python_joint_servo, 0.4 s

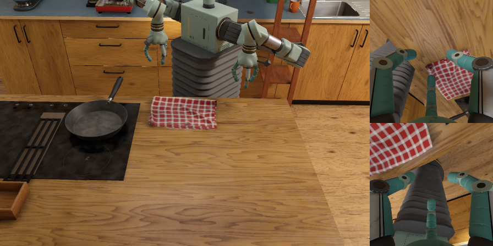R joints 118 2 -95 84 -97 109 -32, 443 69 221, 0 -1 -100, -21 -98 1, 64, tips 0 -40 147, 34 20 147, -35 20 147. L joints 118 92 -84 123 -147 166 5, 270 467 195, 0 0 -100, 71 71 0, 60, tips 0 38 147, 33 -19 147, -32 -19 146. Torso joints 375. Camera 1378 1223 980, -55 -57 -62, -72 69 1
right.servo_j([2.059, 0.043, -1.664, 1.470, -1.691, 1.895, -0.565])
right.gripper.move(0.064)
right.move_thumb(0.000, -0.040, 0.147)
right.move_index(0.034, 0.020, 0.147)
right.move_middle(-0.035, 0.020, 0.147)
left.servo_j([2.061, 1.599, -1.463, 2.146, -2.564, 2.897, 0.086])
left.gripper.move(0.060)
left.move_thumb(0.000, 0.038, 0.147)
left.move_index(0.033, -0.019, 0.147)
left.move_middle(-0.032, -0.019, 0.146)
torso.move(0.375)

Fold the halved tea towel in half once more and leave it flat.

right.servo_j([2.063, 0.050, -1.645, 1.469, -1.704, 1.924, -0.578])
right.gripper.move(0.065)
right.move_thumb(0.000, -0.041, 0.147)
right.move_index(0.035, 0.020, 0.147)
left.servo_j([1.387, 1.616, -0.787, 2.140, -2.530, 2.888, 0.083])
left.move_index(0.032, -0.019, 0.147)
left.move_middle(-0.033, -0.019, 0.146)
torso.move(0.371)
